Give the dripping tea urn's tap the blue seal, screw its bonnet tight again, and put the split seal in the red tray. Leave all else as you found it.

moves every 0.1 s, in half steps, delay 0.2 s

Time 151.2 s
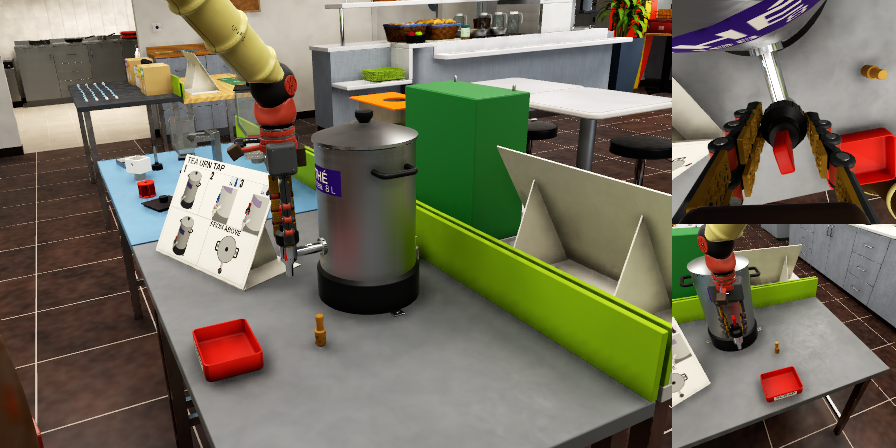C521 R467605519501600499501499400042e421473447

R498494497504618502500
R498494497503618501500
R498494497503618501500
R498494497504616500500
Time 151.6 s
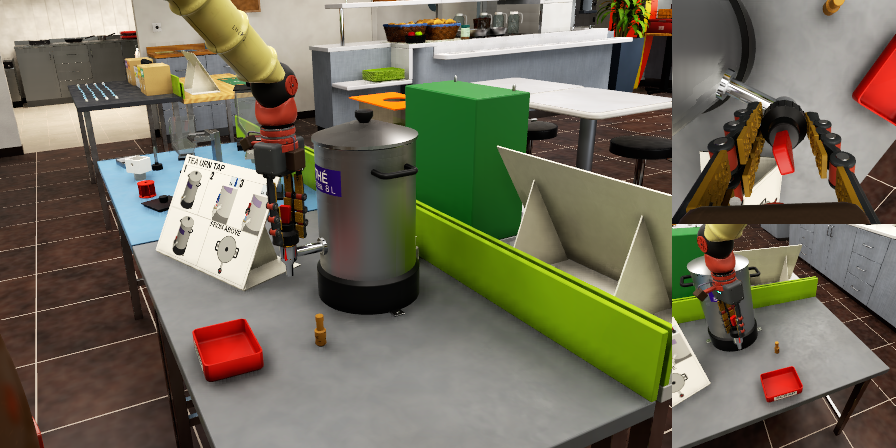C521 R467605519500600499426499433042e421473447

R499494498504612500515
R499496498503588501512
R499496498502558499500
R499496498502528499500
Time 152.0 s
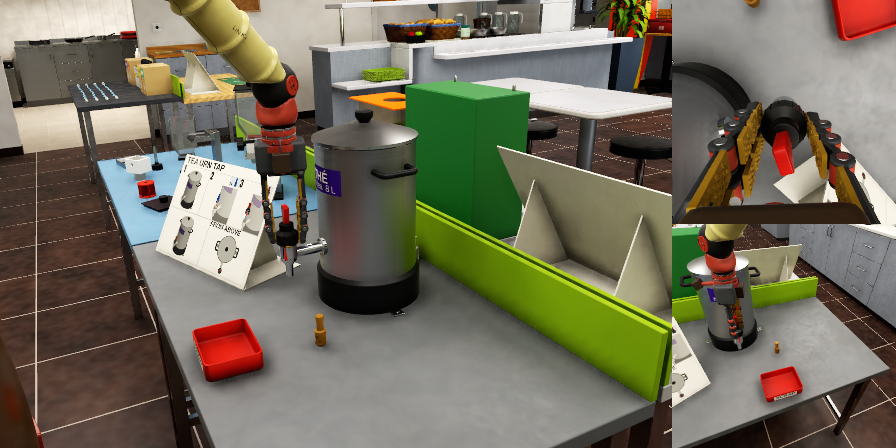C521 R466605519499600499400499502042e422473447

hold
hold
hold
hold
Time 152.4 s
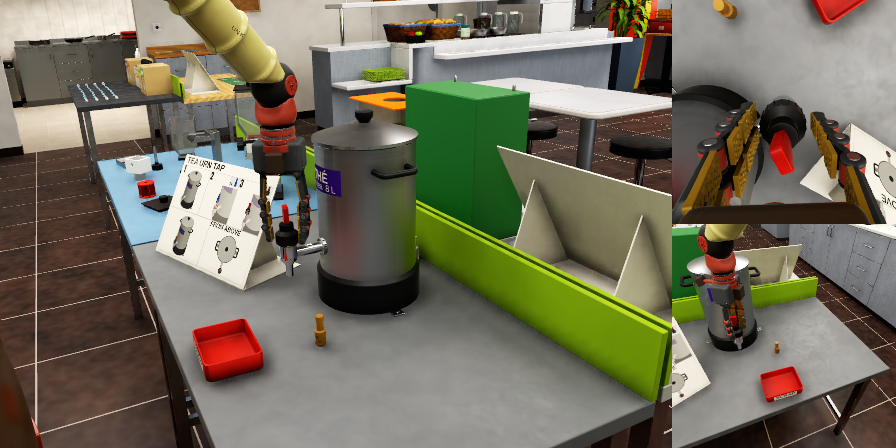C521 R466605519500600500401500514054e421473447

R500496496500454500500
R500496496500406500500
R500496496499384498500
R499496498499384498500
R499496498499382498500
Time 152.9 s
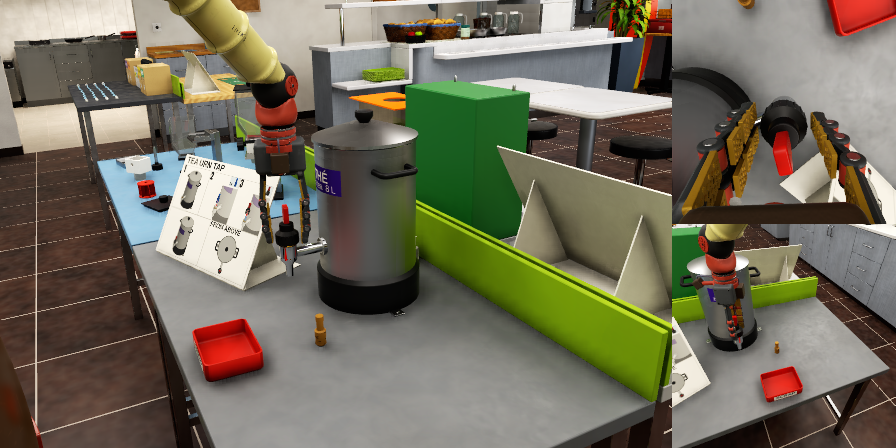C521 R466606519500600500404500472054e422473447

R501496497500382500500
R500496496500384500500
R500496496499384498500
R498496497499382498500
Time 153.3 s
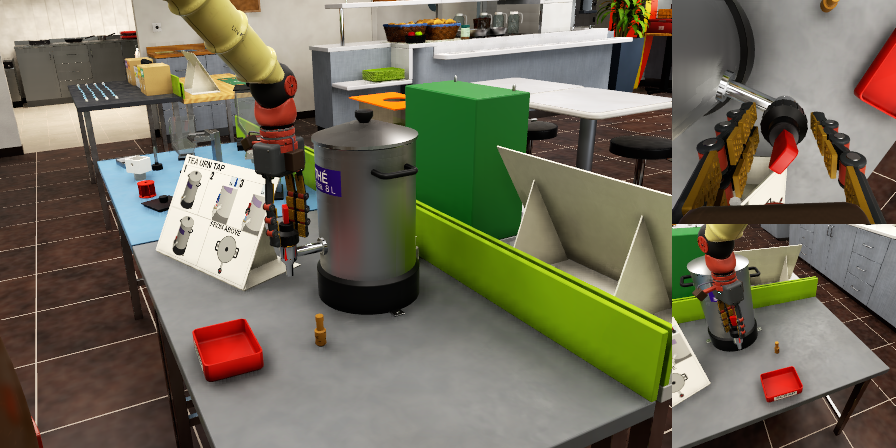C521 R467606519500600500456500410054e422473447

R499496498499382498500
R501496497500384500500
R501496497499384498500
R500496496499384498500
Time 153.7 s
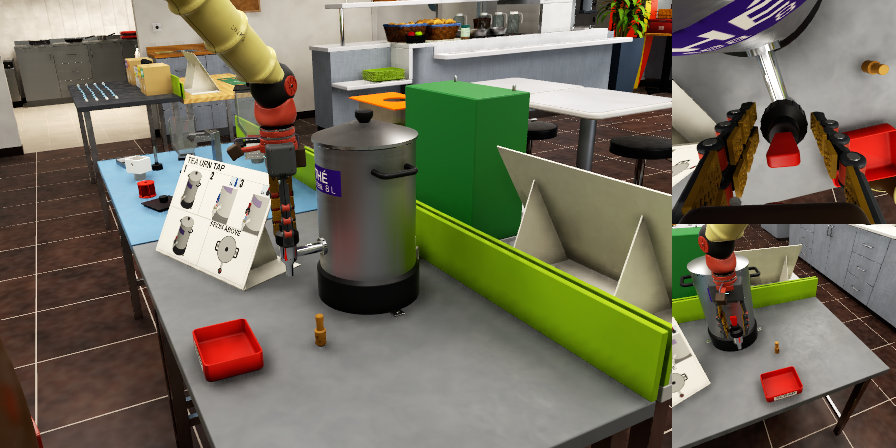C521 R466606519500600500537500407054e421473447

R498496497499382498500
R498496497499382498500
R501496497499384498500
R501496497499384498500
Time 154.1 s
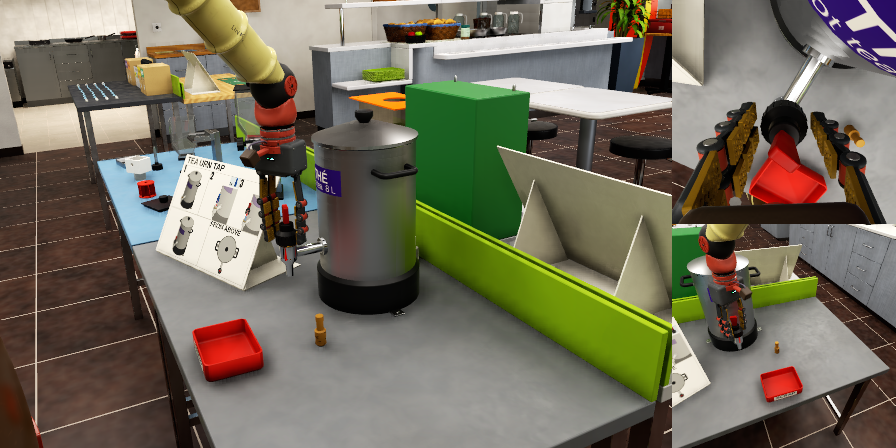C521 R466606519500600500594500466054e421473447

R501496497499384498500
R499496498499382498500
R498496497499388498460
R500496496500414500460
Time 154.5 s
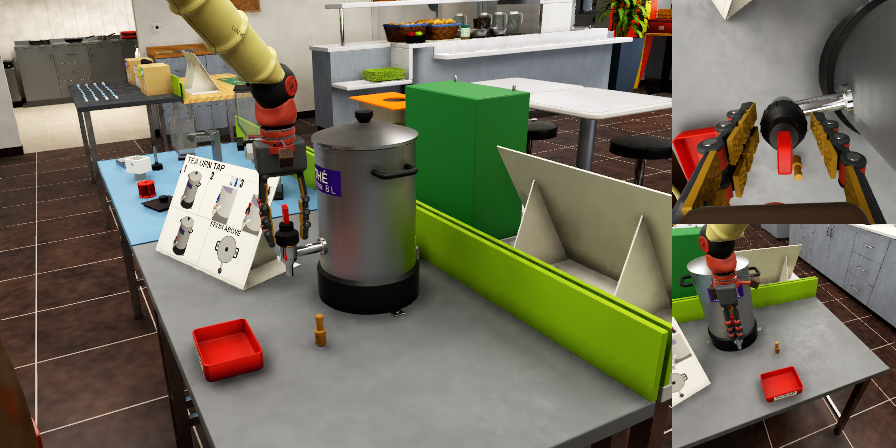C521 R467606519500600500589500546054e421473447

R500496496500444500460
R501496497500472500500
R499496498500490500460
R498496497500500500460
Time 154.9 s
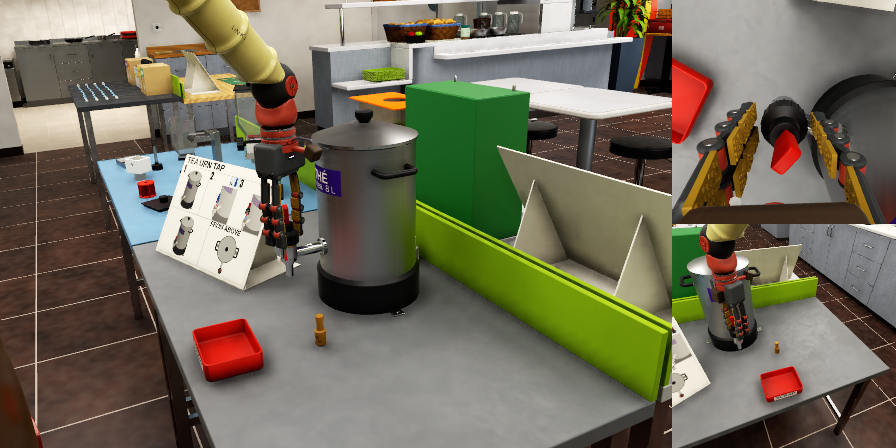C521 R467606519500600500551500586050e422473447

R500496496500508500490
R500496496500546500490
R500496496501590502490
R500496496501614502500
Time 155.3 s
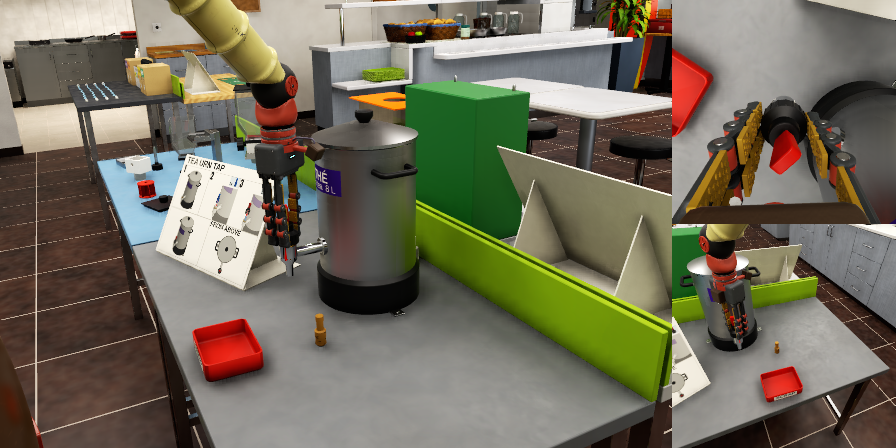C521 R467606519500600500554500584042e422473447

R500496496501616502500
R500496496501616502500
R500496496503618501500
R500496496503618501500
